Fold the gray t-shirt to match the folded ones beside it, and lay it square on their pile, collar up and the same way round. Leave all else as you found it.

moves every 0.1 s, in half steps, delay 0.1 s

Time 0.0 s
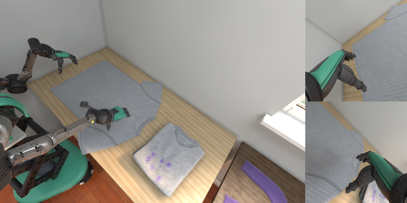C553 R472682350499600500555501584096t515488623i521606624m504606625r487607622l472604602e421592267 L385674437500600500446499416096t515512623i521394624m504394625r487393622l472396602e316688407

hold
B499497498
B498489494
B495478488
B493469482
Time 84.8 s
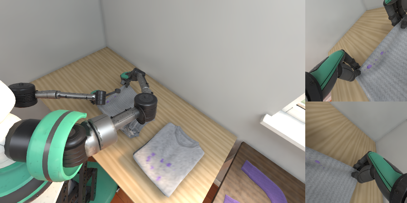C553 R474700434493599508431490572003t514534625i521552626m501552627r487548622l472549609e511628335 L440699394495599509554510416000t515464624i522451625m505449626r487453622l472451610e372646358

R516430486518504516500 L508430492520506512500e518456514
R514430486516506516500 L504430496520506512500e517424524
R512434488514508514500m504487493 L502430500518506512500e517406526
R512436488514508512500 L500434500516508510500e514408520
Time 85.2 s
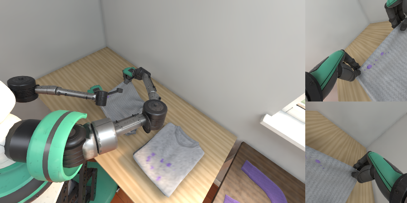C553 R477686431483596520436474572003t514534624i521552626m501552627r487549622l472549609e518625325 L442684393487596523548527417000t515464624i522451625m505449627r487453622l472451610e376632362

R512444488514508512500 L498444500514508508500e512426512
R510448488512508510500 L498448500512508508500e508438506
R508458488510508508500 L498456502510506506500e504452504
R506464492508506506500 L498464502508506504500e500462504
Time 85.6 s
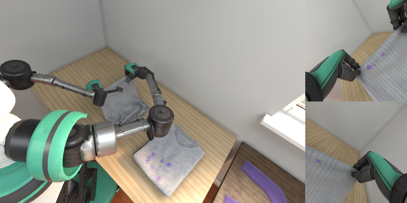C553 R479673429477592531444461573003t514534624i521552626m502552627r487549622l472549609e522622317 L441672393483592535541539417000t515464624i522451625m505449627r487453622l472451610e377619364

R506476494506506506500 L498474502506506504500e502474502
R504480496504504504500 L498480500504504504500e502480500
R502484496504504502500 L500484500504502502500
R500488498 L500488500504502500500
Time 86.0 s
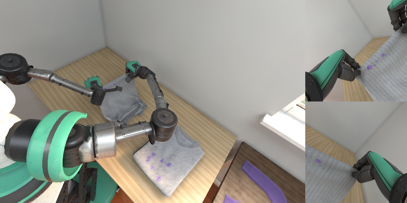C553 R480669429475591534447458574003t514534624i521552626m502552627r487549622l472549609e523621314 L441668394482591538538542418000t515464624i522451625m505449627r487453622l472451610e377614364

R500494498502500502500
hold
hold
hold
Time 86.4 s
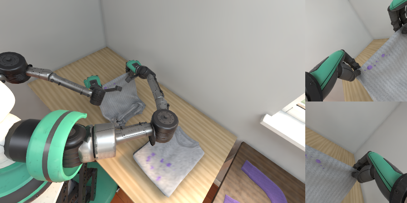C553 R480668428475590536448456573003t514534624i521552626m502552627r487549622l472549609e523621314 L441666394482590540537543418000t515464624i522451625m505449627r487453622l472451610e377614364

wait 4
R500494500500502500500 L498494500
R502488498 L498488502502502500500
R502484498502504500500 L498484502502504500500
R502482496 L498482502502504502500
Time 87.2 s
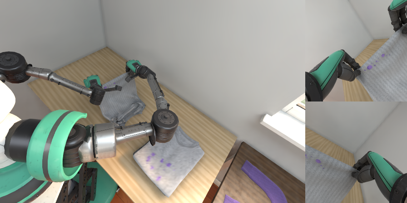C553 R481667428475590536449456574003t514534624i521552626m502552627r487549622l472549609e524621313 L441665394482590540536544418000t515464624i522451625m505449627r487453622l472451610e376613364

R502476496502504502500 L496476502502504502500
R502470496502506502500 L494470504502506502500
R504462496504508502500 L494464506502508500500
R502458494504510502500 L492458508504510500500
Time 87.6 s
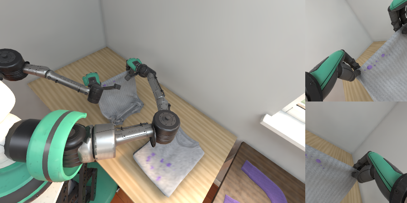C553 R481661428476589539453454575003t514534624i521552626m502552627r487549622l472549609e525619311 L440659395484589542532545417000t515464624i522451625m505449627r487453622l472451610e374610366

R502450492504512502500 L490450512504512502500e470484511
R502446490502516502500 L488446514502516502500e460494515
R502442490502518502500 L486442518502518500500
R502440490502520500500 L481440522502520500500
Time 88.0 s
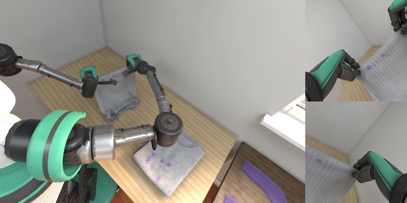C553 R482651426478588542460452578003t514534624i521552626m502552627r487549622l472549609e526615306 L438650397487588545524547415000t515464624i522451625m505449627r487453622l472451610e366607368

R498438488500522500500 L479438528500522500500e442454509
R494436488498526500500 L473438531498526500500e430450506
R490438490494530500500 L469438537496528498500e418458506
R484442494494532498500 L463442543494530498500e408472502
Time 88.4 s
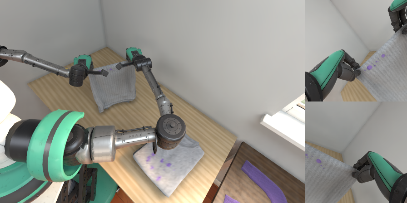C553 R481638424487589544476454585003t513534624i521552626m502552627r487549623l472549609e527612304 L434639403494588547511547413000t515464624i522451625m505449627r487453622l472451610e356599370

R506518502502488500500 L502500502500500500500t504468486
hold
hold
Lm500512494
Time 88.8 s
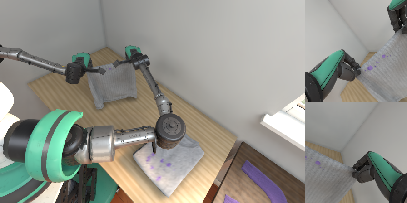C553 R482640425485588544471453583003t513534624i521552626m502552627r487549623l472549609e527613304 L435639403494588547511547412000t515464624i522451625m505449627r487453622l472451610e356600370

R498500498
Lt504468485
hold
hold
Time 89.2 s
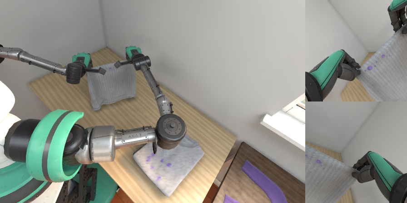C553 R482640424485588544471453583003t513534624i521552626m502552627r487549623l472549609e527613304 L434639403494588547511547412000t515465625i522451625m502450626r487453622l472451610e356600370

Lt504467485
hold
hold
hold
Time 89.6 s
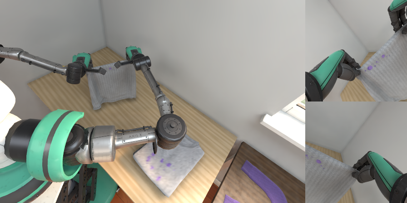C553 R482640424485588544471453583003t513534624i521552626m502552627r487549623l472549609e527613304 L435639403494588547511547413000t515465625i522451625m502450626r487453622l472451610e356600370

hold
hold
hold
hold
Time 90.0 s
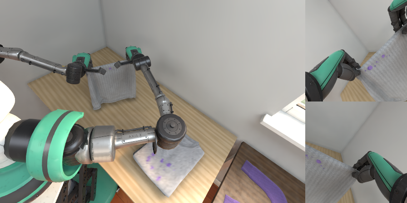C553 R482640424485588544471453584003t513534624i521552626m502552627r487549623l472549609e527613304 L435639403494588547511547413000t515465625i522451625m502450626r487453622l472451610e356600370

hold
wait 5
R500496500 L498494500
R500494498 L498492500500502500500
R498490498 L498488502500504500500
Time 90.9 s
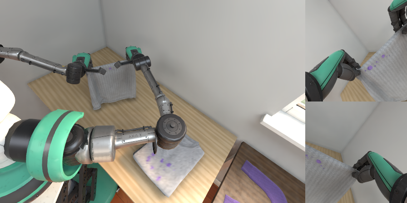C553 R482640424485588544471453583003t513534624i521552626m502552627r487549623l472549609e527613304 L434638403494588547511547413000t515465625i522451625m502450626r487453622l472451610e355599370

R498486498 L498484502498508500500
R498478498498500498500 L494478506498510500500
R498472496 L492474508496512498500
R496470496496504500500 L490470512496514498500
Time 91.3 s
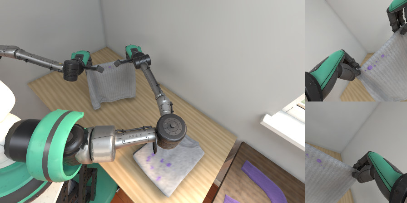C553 R482637424485589544471454584003t513534624i521552626m502552627r487549623l472549609e526612304 L434635404496589546506546412000t515465625i522451625m502450626r487453622l472451610e351598370

R494470496496506500500 L488468516496516500500
R492470496496508498500 L486470520496516500500
R492472496496512498500 L484474520496518500500
R490476498496514498500 L483476522496516500500m503511494
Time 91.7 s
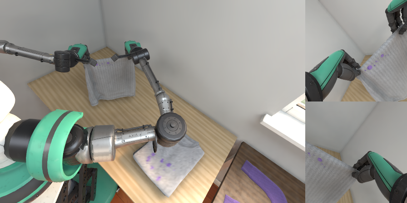C553 R481631423488590542474456586003t513534624i521552626m502552627r487549623l472549609e526611305 L432629407501590543497543410000t515465625i522451625m502450626r487453622l472451610e343596370

R488480498496512500500 L481480522496514500500
R490486498498510500500 L486486518498512500500
R494490498498508500500 L488490514498510500500
R496494498500506500500 L492494510498508500500m501512494e480492496
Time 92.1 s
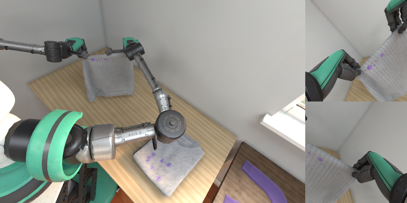C553 R479627423492591541482458589003t513534624i521552626m502552627r487549623l472549609e526610307 L429626411505591541487542410000t515465625i522451625m504450627r487453622l472451610e336596369

R496494500500504500500 L496496506e490496498
Le494496498
Re500498502
Le498500500
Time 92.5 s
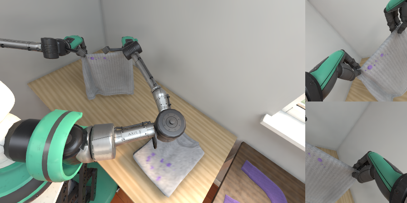C553 R478627423493591540484459590003t513534624i521552626m502552627r487549623l472549609e526611308 L428626412506591540485541410000t516465625i522451625m505450627r487453622l472451610e335595369

Rt506534485 L500494500
hold
hold
hold
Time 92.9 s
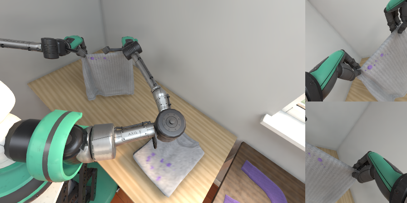C553 R478627423492591541484459590003t513534624i521552626m502552627r487549623l472549609e526610308 L428625413506591540485541410000t516465625i522451625m505450627r487453622l472451610e335595369

hold
L500496500
hold
hold
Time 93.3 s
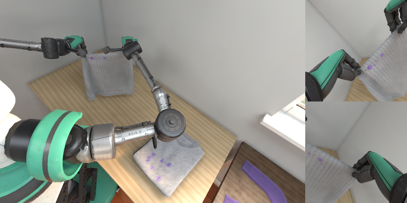C553 R478627423492591541484459590003t513534624i521552626m502552627r487549623l472549609e526610308 L428625413506591540485541410000t516465625i522451625m505450627r487453622l472451610e335595369

hold
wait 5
R498498498500502500500 L496498500500502500500
R496496500 L494496504
R494494500498506500500 L492494508498504500500
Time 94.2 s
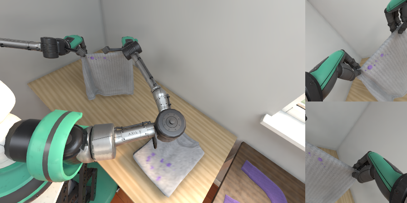C553 R478626423493591541485459590003t513534624i521552626m502552627r487549623l472549609e526610308 L427624413507591540484541410000t516465625i522451625m505450627r487453622l472451610e334595369

R492492502498508498500 L490492512498506500500
R488488502496510498500 L486488518498508500500
R482486502496512500500 L479486524496510500500
R478486503496516500500 L475486527496512500500
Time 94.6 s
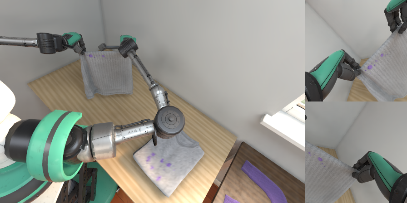C553 R476625423496592539491461592003t512534624i521552626m502552627r487549623l472549609e525609311 L425623416508592538479539410000t516465625i522451625m505450627r487453622l472451610e330596368

R474486503496518500500 L471486531496514500500
R470488503496518500500 L469488533496514500500
R470490503496518500500 L467490533496514500500
R472492505496518500500 L471492531496514500500
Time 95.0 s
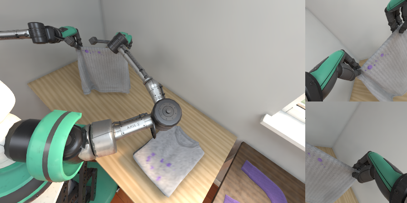C553 R471623424501593536502464593003t512534624i521552626m502552627r487550623l472549609e522607318 L419620423511593534470536412000t516465625i522451625m505450627r487453622l472451610e322597367

R476492505498516500500 L473492527498512500500
R480494504498512498500 L479494522498508500500
R484496502498508498500 L484496516500506500500
R490498500498506500500 L490498510500504500500
